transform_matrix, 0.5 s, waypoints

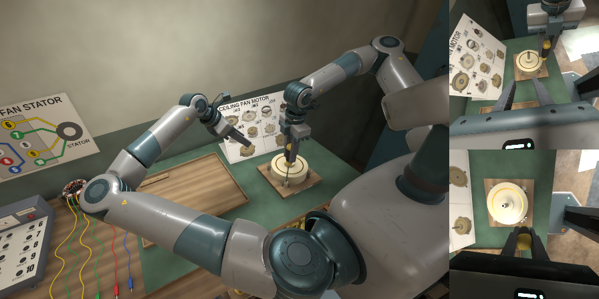R 449 -72 199, -1 0 -100, -99 14 1, 29. L 549 76 277, 0 -65 -76, -100 1 0, 46. Base. Camera -31 391 775, 72 -29 -63, -43 -90 -8
right matrix: -0.140 -0.990 -0.014 0.449 -0.990 0.140 -0.001 -0.072 0.003 0.014 -1.000 0.199; gripper: 0.029
left matrix: -0.005 -1.000 -0.001 0.549 -0.761 0.005 -0.649 0.076 0.649 -0.002 -0.761 0.277; gripper: 0.046
base: 0.000 0.000 0.000

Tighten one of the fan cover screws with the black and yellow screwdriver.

right matrix: -0.969 -0.247 0.004 0.449 -0.247 0.969 0.017 -0.072 -0.008 0.015 -1.000 0.197; gripper: 0.000
left matrix: -0.006 -1.000 -0.001 0.549 -0.761 0.005 -0.648 0.076 0.648 -0.002 -0.761 0.277
